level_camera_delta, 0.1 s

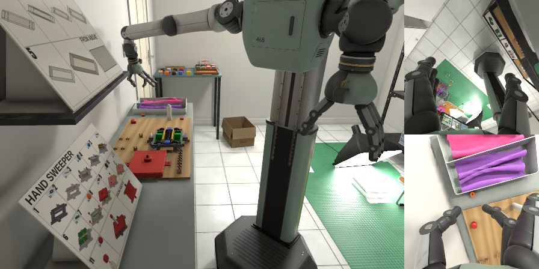R -388 388 1607, 6 96 28, 99 -1 -15, 39, tips 0 -29 145, 23 100 131, 0 28 147, -23 102 129. L 295 241 516, 0 100 0, -72 0 69, 126, tips 0 76 145, 23 -74 147, 0 -74 147, -23 -74 147. Base. Camera 1400, 0 41 91, 100 0 0

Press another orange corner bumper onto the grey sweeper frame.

R502507504501501498501t500500501i500503497m500500500r500500500 L500500500500500500500 B500500500
